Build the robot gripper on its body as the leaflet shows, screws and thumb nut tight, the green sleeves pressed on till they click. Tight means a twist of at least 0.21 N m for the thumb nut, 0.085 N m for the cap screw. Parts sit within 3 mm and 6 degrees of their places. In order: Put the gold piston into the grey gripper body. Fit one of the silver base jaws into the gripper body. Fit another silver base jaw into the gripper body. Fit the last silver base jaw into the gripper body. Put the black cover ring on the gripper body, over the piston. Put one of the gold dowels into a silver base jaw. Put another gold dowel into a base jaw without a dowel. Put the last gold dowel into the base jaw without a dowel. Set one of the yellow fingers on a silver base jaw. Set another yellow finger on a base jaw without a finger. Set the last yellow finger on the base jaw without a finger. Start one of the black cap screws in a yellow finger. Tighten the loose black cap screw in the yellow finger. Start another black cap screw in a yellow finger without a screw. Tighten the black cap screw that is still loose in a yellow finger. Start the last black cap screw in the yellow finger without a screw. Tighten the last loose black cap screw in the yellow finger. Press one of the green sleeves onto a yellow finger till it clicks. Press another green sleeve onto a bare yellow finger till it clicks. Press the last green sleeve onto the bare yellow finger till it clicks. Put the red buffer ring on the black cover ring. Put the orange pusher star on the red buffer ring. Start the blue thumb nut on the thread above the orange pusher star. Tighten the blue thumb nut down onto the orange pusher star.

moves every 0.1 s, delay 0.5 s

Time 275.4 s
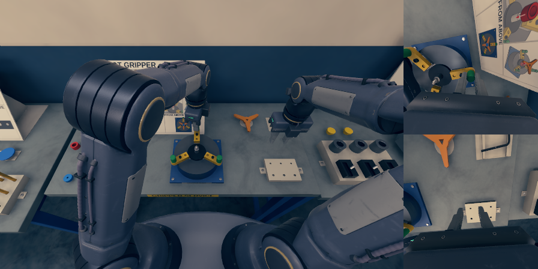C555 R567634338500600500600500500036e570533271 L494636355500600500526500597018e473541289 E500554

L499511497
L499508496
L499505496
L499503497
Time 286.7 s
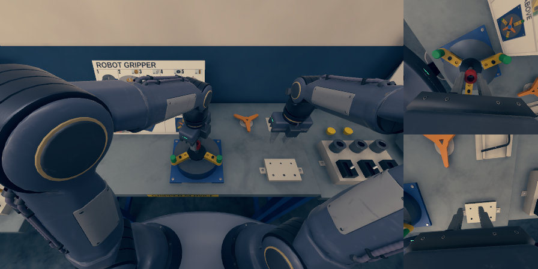C555 R567634338500600500600500500036e570533272 L494634333500600500550500587028e463533275 E500554

hold
hold
hold
hold
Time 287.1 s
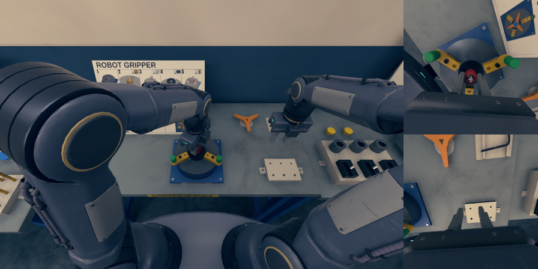C555 R567634338500600500600500500036e570533272 L494640333500600500550500587028e465534277 E500554

hold
hold
R495493508 L498483499
R490490518 L494468498
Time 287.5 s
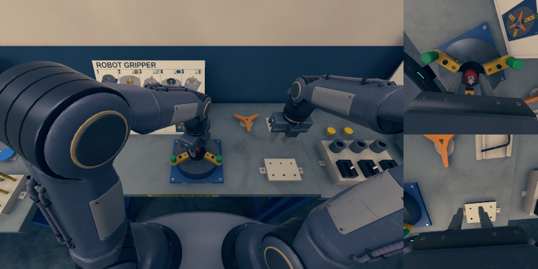C555 R567634338500600500600500500036e570533272 L494642333500600500550500587038e466534278 E500554

R485499530 L479465496
R481512540 L463470493500500500507
R479518544 L452484492
R479519545 L446497490
R479519545 L444505489
R480519542 L446508490
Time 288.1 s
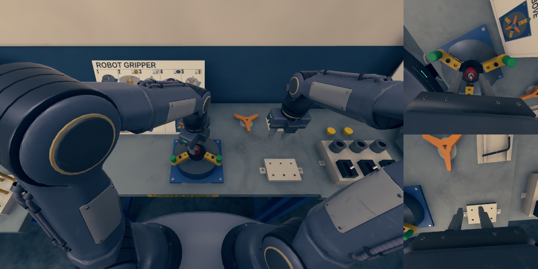C555 R565632342500600500600500500036e569533274 L493635333500600500550500587038e462533275 E500554

R485521532 L445509490
R491520519 L444509490
R497514508 L444509489
R499507501 L446509490
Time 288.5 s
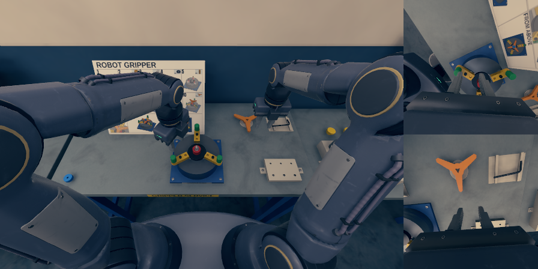C555 R557638360500600500600500500036e560539293 L475628329500600500550500587038e446530267 E500554

L445509490
R500500499 L446509490
L445509490
L446509491
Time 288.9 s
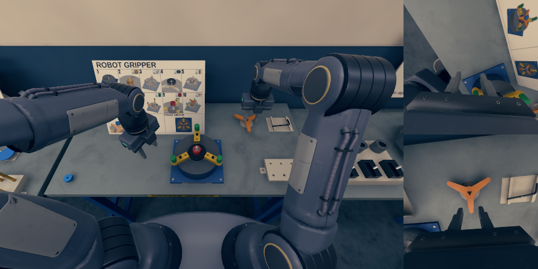C555 R550647373500600500600500500036e555547307 L451632325500600500550500587045e432531261 E500554

L446508491
L445509490
L446509490e511499523
L445509491
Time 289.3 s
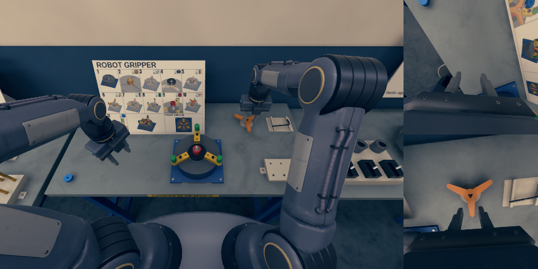C555 R550649374500600500600500500036e555548308 L428636321501600500550500587045e423533256 E500554

L446508492
L447509490
L459513492
L474516495
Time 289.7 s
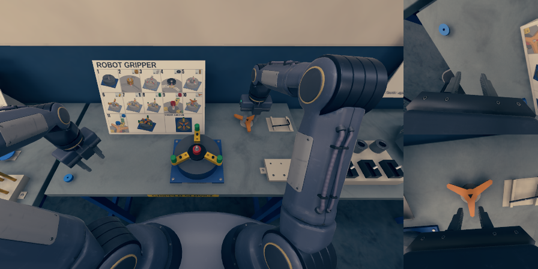C555 R550649374500600500600500500036e555548308 L405640317501600500550500587045e423533258 E500554

R501500499 L488513498
L497506498
L501502499
L501500499
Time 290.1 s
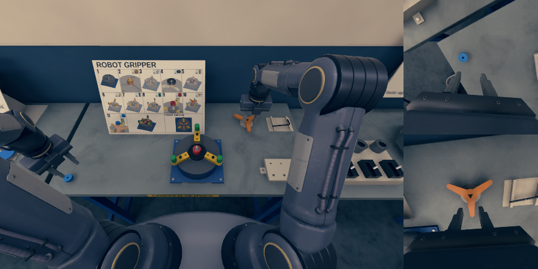C555 R550649374500600500600500500036e555548308 L382644314500600500550500587045e425534272 E500554

hold
hold
hold
hold
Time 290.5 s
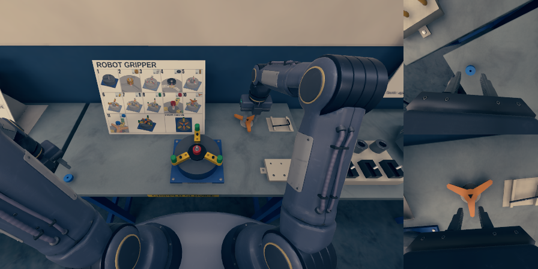C555 R550649374500600500600500500036e555548308 L375649312500600500550500587045e423537279 E500554

R502499499 L502499499
L503499499
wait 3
R500510499
R501520500
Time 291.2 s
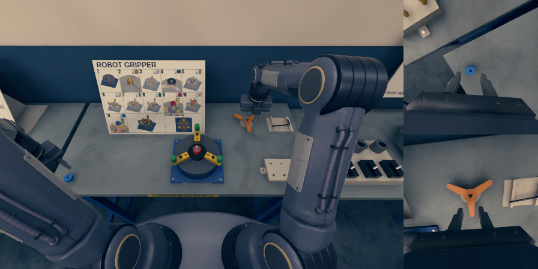C555 R550649374500600500600500500036e555548308 L375649312500600500550500587045e423537279 E500554

R501523500
R501518499
R500510498
R500503499
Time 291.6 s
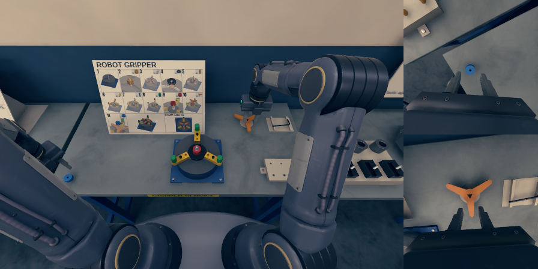C555 R551649374500600500600500500036e555548308 L376649312500600500550500587045e423537279 E500554

hold
R501499499500499500465
hold
hold
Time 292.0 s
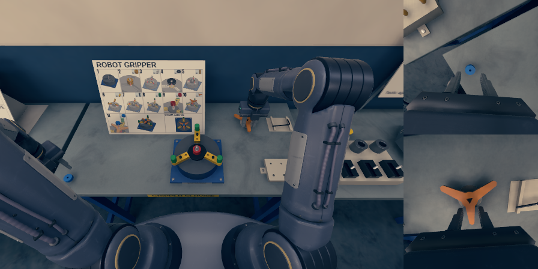C555 R551658374500600500600500500036e554552311 L376649312500600500550500587045e423537279 E500554

hold
hold
hold
hold
hold
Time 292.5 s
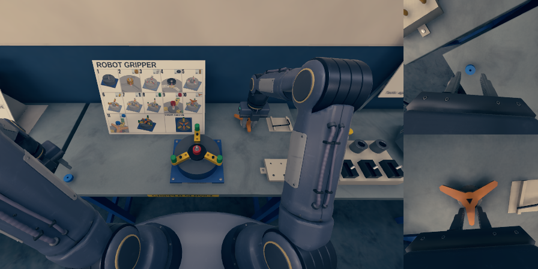C555 R551658374500600500600500501023e554552312 L376649312500600500550500587045e423537279 E500554

R499486496
R497473491
R492469477
R486473464
R478478459
R472481460
R467483464 L500499500
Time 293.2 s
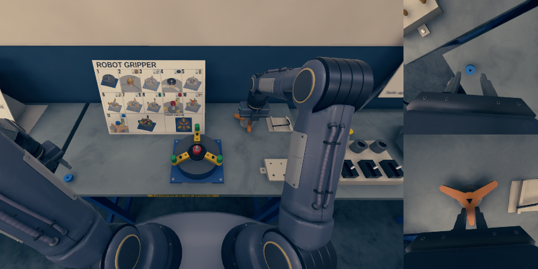C555 R550657374500600500600500501019e554551311 L376649312500600500550500587045e423537279 E500554

R463483466
R461484469
R460484471
R459484472
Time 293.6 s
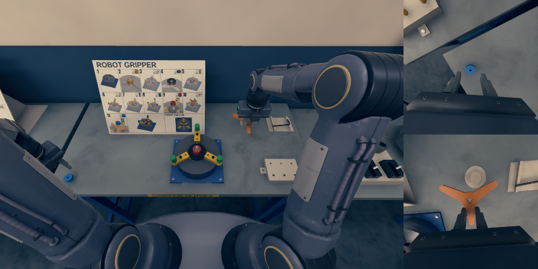C555 R544645361500600501600500501019e555541297 L376649312500600500550500587045e423537279 E500554

R458484473
R457483473
R458484474e485496486
R459486474e484497488
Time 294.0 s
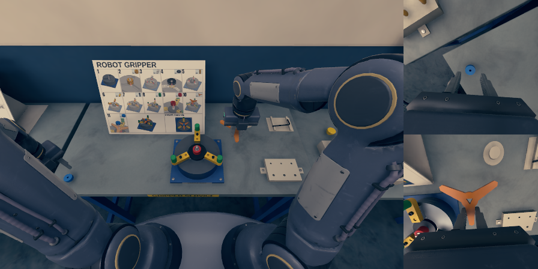C555 R529638347500600500600500501019e553535286 L376649313500600500550500587045e423537279 E500554

R462491476
R474503483
R486514490
R496514496
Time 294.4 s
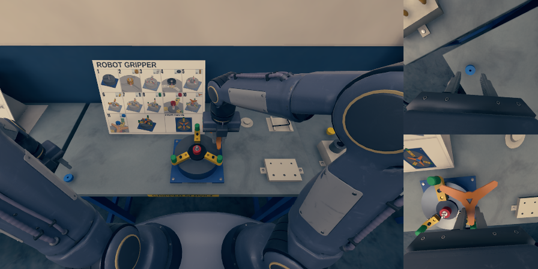C555 R511632336500600500600500501019e549533280 L376649313500600500550500587045e423537279 E500554

R500508499
hold
hold
hold
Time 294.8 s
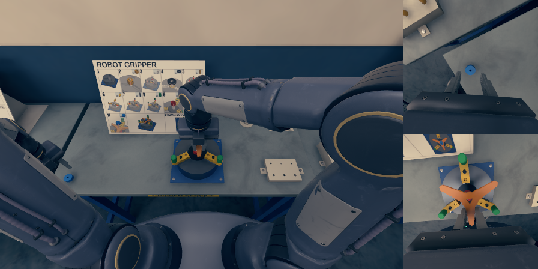C555 R496629326500600500600500501019e543532276 L376649313500600500550500587045e423537280 E500554

R501500499
R501502499
R501504499
R501503499
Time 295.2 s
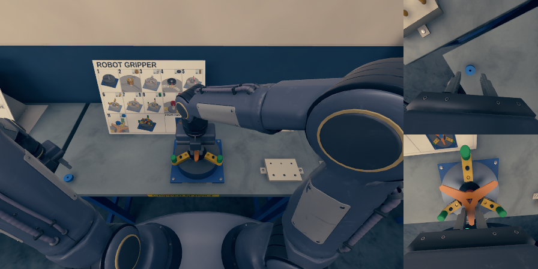C555 R495633326500600500600500501019e541533277 L376649313500600500550500587045e423537279 E500554

R501502499
R501502499
R501503499
R501503499
R501503499
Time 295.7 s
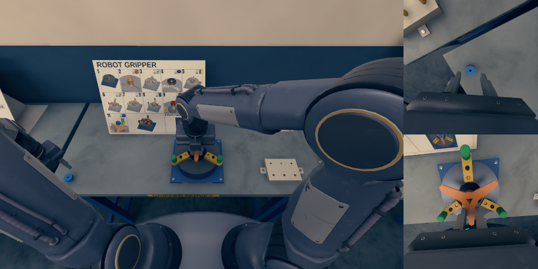C555 R495634326500600500600500501019e540533278 L376649313500600500550500587045e423537279 E500554

R501503499
R501504499
R501504499
R501504499
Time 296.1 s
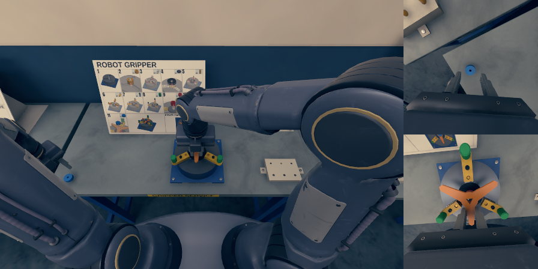C555 R495635326500600500600500501019e540533278 L376649313500600500550500587045e423537279 E500554

R501505499
R501504499
hold
R501499499
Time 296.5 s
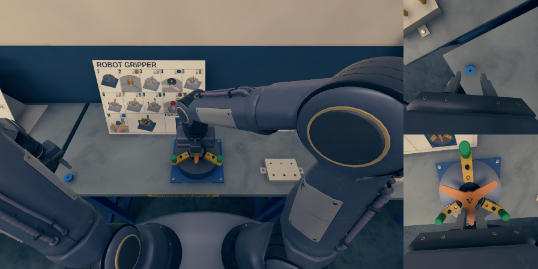C555 R495637326500600500600500501019e539533279 L376649313500600500550500587045e423537279 E500554

hold
hold
hold
hold
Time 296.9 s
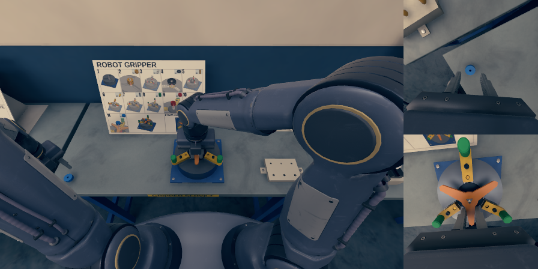C555 R495639325500600500600500501019e538534280 L376649313500600500550500587045e423537279 E500554

hold
R501500499500500500510
R501500500500500500509
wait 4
R501497498
R502485498
R506474499500500500512
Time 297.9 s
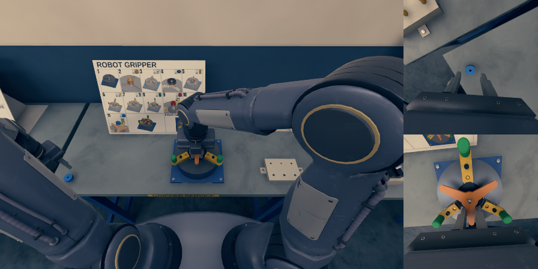C555 R495639326500600500600500501026e538534280 L376649313500600500550500587045e423537279 E500554

R522473499
R539479499
R549485499
R551488499
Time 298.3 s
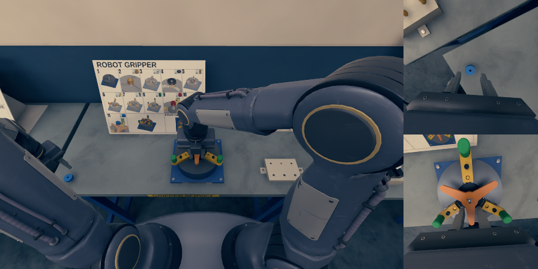C555 R495638325500600500600500501028e538534280 L376649313500600500550500587045e423537279 E500554

R551490499
R551489499
R551490498
R551490499
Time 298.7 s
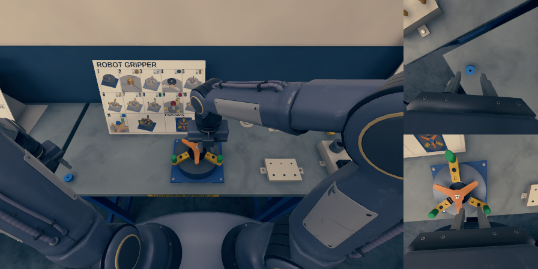C555 R506628326500600500600500501034e548531274 L376649313500600500550500587045e423537279 E500554

R553489499
R551489499
R552489499
R551490499 L500501499
